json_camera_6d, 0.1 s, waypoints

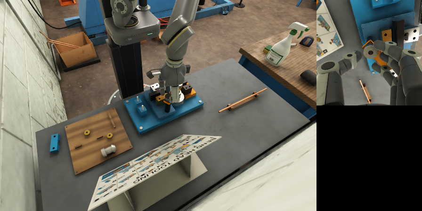R 54 -50 717, -2 59 81, -22 -79 57, 41, tips 0 -29 175, 30 17 174, 0 35 179, -30 18 174. Base. Camera 729, 2 -59 -81
{"arm": {"position": [0.054, -0.050, 0.717], "rotation": [-0.976, 0.164, -0.141, -0.215, -0.792, 0.572], "gripper": 0.041, "thumb": [0.000, -0.029, 0.175], "index": [0.030, 0.017, 0.174], "middle": [0.000, 0.035, 0.179], "ring": [-0.030, 0.018, 0.174]}, "base": [0.000, 0.000, 0.000]}

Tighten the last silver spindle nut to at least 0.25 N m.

{"arm": {"position": [0.038, -0.052, 0.695], "rotation": [-0.928, 0.291, -0.233, -0.372, -0.754, 0.541], "gripper": 0.075, "thumb": [0.000, -0.049, 0.175], "index": [0.030, 0.043, 0.178], "middle": [0.000, 0.050, 0.178], "ring": [-0.030, 0.043, 0.178]}, "base": [0.000, 0.000, 0.001]}
